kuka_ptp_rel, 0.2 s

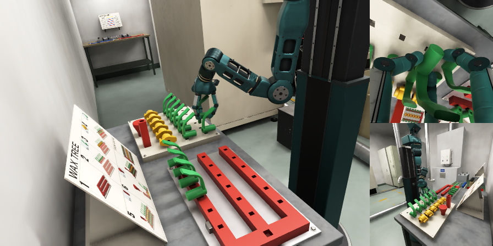R joints 29 -1 128 -29 -99 -128, 342 -188 937, 15 4 -99, 0 100 4, 36, tips 0 -23 153, 25 14 155, -23 14 155. Torso joints 746. Base. Camera 688 685 1369, -26 -86 -44, -93 34 -13

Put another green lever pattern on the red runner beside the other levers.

PTP_REL {A1 5.10, A2 1.31, A3 6.79, A4 5.00, A5 -5.24, A6 3.15}
GRIP(20.8)
